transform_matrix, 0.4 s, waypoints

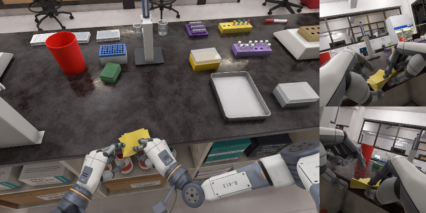R 356 36 18, 49 62 -62, 68 17 71, 0, tips 15 33 125, 17 52 126, 6 44 70, -10 41 62, -22 40 56. L 337 80 34, 52 -58 -63, -72 10 -69, 29, tips 15 -16 124, 15 -77 125, 6 -44 74, -10 -40 66, -21 -39 60. Camera 114 -10 564, 60 -8 -80, -13 -99 0
right matrix: -0.545 0.683 0.486 0.356 0.768 0.173 0.617 0.036 0.338 0.709 -0.619 0.018; gripper: 0.000; thumb: 0.015 0.033 0.125; index: 0.017 0.052 0.126; middle: 0.006 0.044 0.070; ring: -0.010 0.041 0.062; little: -0.022 0.040 0.056
left matrix: -0.467 -0.718 0.517 0.337 -0.805 0.103 -0.584 0.080 0.366 -0.689 -0.626 0.034; gripper: 0.029; thumb: 0.015 -0.016 0.124; index: 0.015 -0.077 0.125; middle: 0.006 -0.044 0.074; ring: -0.010 -0.040 0.066; little: -0.021 -0.039 0.060

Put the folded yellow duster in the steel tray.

right matrix: -0.545 0.683 0.486 0.356 0.767 0.173 0.617 0.036 0.338 0.709 -0.619 0.017; thumb: 0.015 0.041 0.123; index: 0.017 0.047 0.124; middle: 0.006 0.044 0.069; ring: -0.010 0.041 0.061; little: -0.021 0.040 0.057
left matrix: -0.467 -0.719 0.515 0.349 -0.804 0.104 -0.585 0.071 0.367 -0.688 -0.627 0.012; thumb: 0.015 -0.017 0.125; index: 0.016 -0.077 0.126; ring: -0.010 -0.041 0.066; little: -0.021 -0.038 0.060
